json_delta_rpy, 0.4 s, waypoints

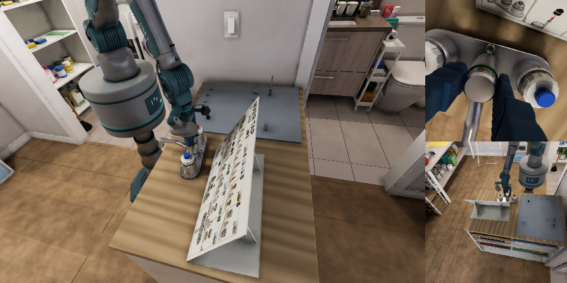R 443 -277 97, 0 0 -100, 7 -100 0, 34. Base. Camera 694 -761 615, -23 68 -70, 97 24 -8

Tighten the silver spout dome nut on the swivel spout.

{"arm": {"position": {"x": -5.4, "y": 0.3, "z": -0.5}, "rotation": {"roll": -0.4, "pitch": 0.0, "yaw": -17.3}, "grip": 0.31}, "base": {"forward": 0.0, "left": 0.1, "turn_left": 0.0}}
